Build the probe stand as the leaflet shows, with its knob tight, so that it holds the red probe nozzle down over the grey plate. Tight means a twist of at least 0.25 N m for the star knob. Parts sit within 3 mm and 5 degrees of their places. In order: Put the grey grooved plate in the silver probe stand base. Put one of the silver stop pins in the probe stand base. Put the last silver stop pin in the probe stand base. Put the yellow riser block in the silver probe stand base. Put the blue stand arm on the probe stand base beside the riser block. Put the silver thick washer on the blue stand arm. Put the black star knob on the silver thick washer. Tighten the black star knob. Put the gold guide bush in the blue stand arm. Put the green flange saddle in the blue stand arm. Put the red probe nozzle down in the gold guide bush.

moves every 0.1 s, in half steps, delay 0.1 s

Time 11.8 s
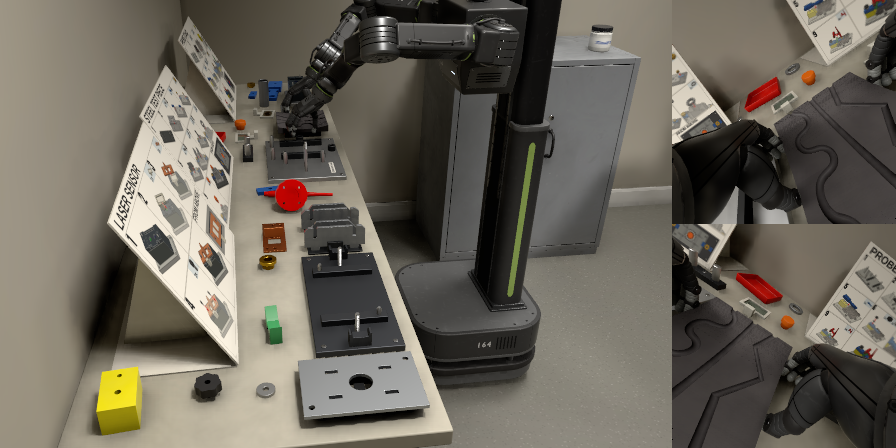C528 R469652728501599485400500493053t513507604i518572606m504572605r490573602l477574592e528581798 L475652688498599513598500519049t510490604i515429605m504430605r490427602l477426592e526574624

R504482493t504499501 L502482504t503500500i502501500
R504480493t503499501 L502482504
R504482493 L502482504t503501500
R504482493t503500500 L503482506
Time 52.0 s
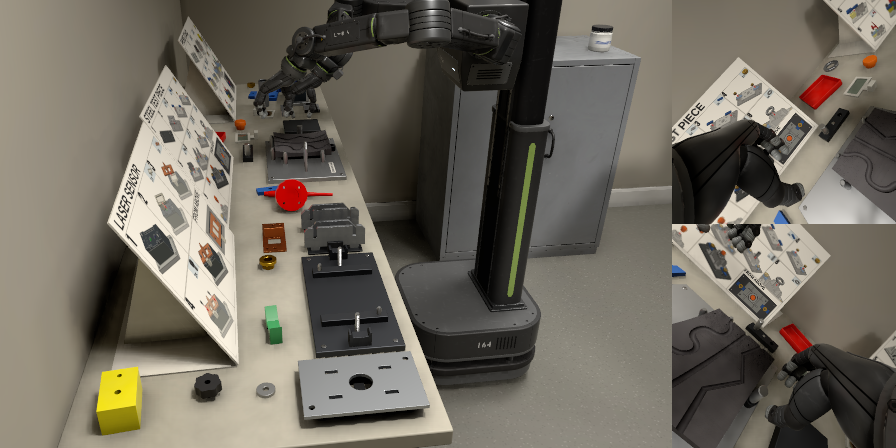C528 R474637682494600497402494482033t512517604i518563605m503562605r490563602l477564592e511575761 L459620629501600501599499489041t513486604i517433606m503433605r490434602l477433592e547558591

R506468559500478494500t501497500i500503500m500503500r500503500l500503500 L445546563499478501500t499500500i500501500m500501500
R506468559501478493500 L448548563499480501500t500493499i500505499m500504500r500503500l500502500
R507468558503478494500t500496500i500503500m500503500r500503500l500503500 L448548563499478501500t499505501i500501500m500501501r500502500
R507468558500478494500t500497500 L450548560500480503500t500499500m500499500
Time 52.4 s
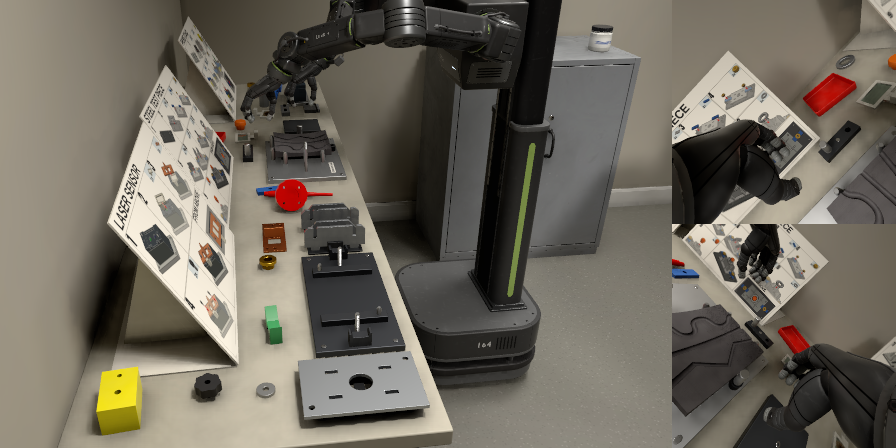C528 R474631691498600497405497470039t513514604i518566605m503566605r490566602l477568592e514571773 L449627640501600500600499502031t513480604i517437605m503436605r490437602l477435592e536561604

R506470559498476496500t500497500i500502500m500502500r500503500l500503500 L458548549500484503500t500504500m500501500
R503474559498476496500t500498500i500502500m500502500 L466548534500490503500t500503500
R503478559497474497500t500498500i500502500r500502500l500502500 L476548521
R503478559497474497500t500498500i500503500m500502500r500502500l500502500 L481550512
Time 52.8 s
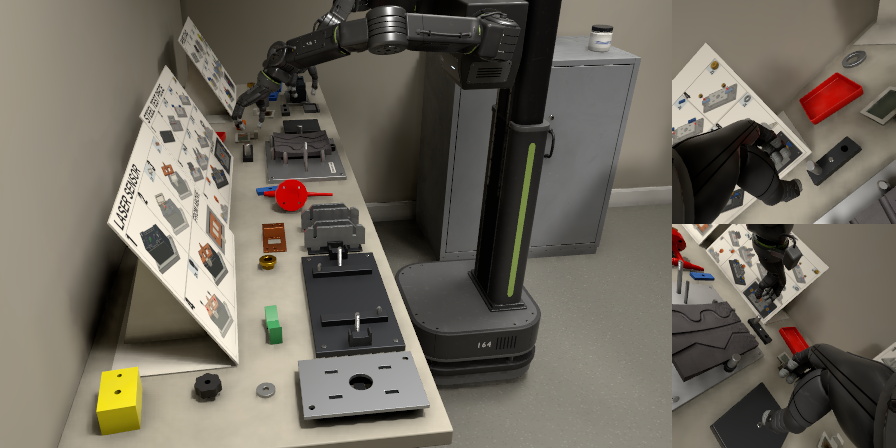C528 R475627701501600496409499457045t513510604i518568605m503568605r490569602l477571592e519569784 L441635648501600500599499512031t513482604i517439605m503438605r490438602l477436592e528568616

R501480561497474497500t500498500 L489548506e487536532
R503480559497474497500t500498500i500502500m500502500r500502500l500502500e539496552 L494542503
R504480561497474497500t500498500 L499536501
R504476558497476497500t500498500i500501500m500502500r500502500 L500530500
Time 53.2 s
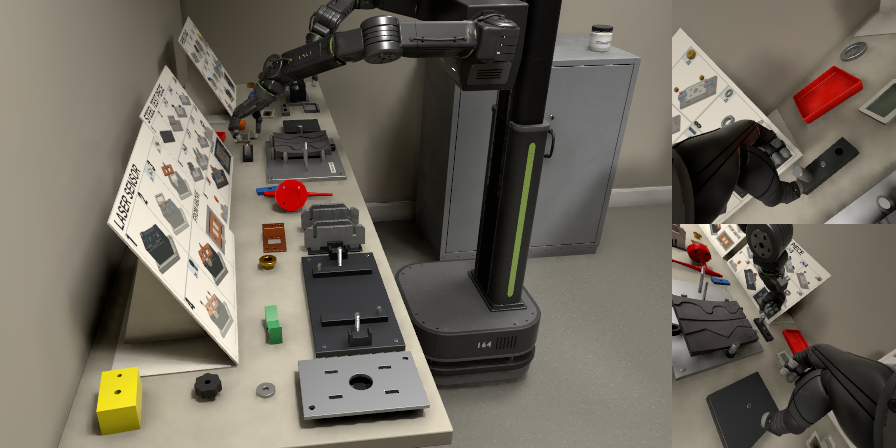C528 R475624711503600495417500444049t512508604i518571605m503570605r490571602l476573592e526569795 L438643650500600500599500513032t513483604i517439605m503438605r490438602l477436592e526574621

R504482549499478499500i500501500 L503528500
R503484538499482499500 L501522499
R502490521
R502494510 L503506500
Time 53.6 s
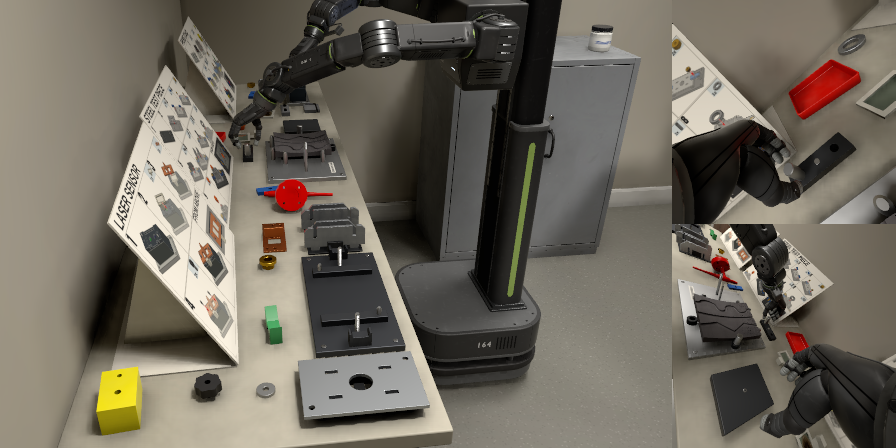C528 R476621719505600494424499435052t512507604i518571605m503572605r490572602l476574592e532569801 L438648650500600500599500513032t513483604i517439605m503438605r490438602l477436592e526576623

hold
hold
L504498498
hold
hold
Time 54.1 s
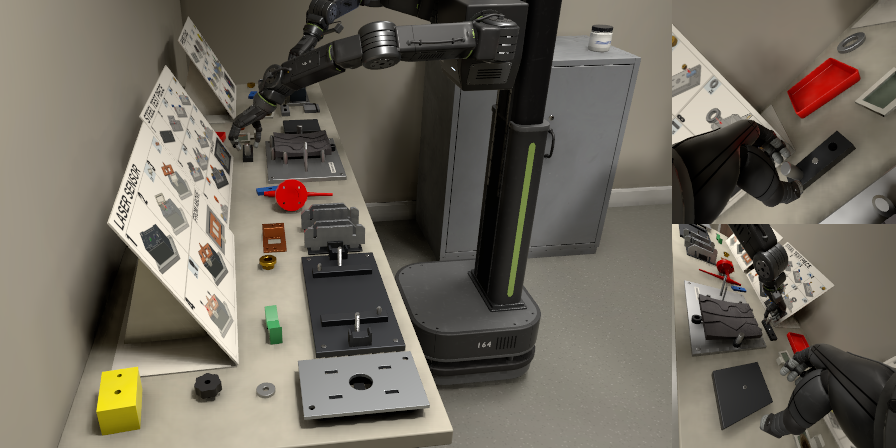C528 R476620721505600494426500432052t512507604i518572605m503572605r490572602l476574592e533569802 L438649650500600500599500513032t513483604i517439605m503438605r490438602l477436592e525577623

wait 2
R503500497 L503498497
L504498496
hold
L504498498
hold
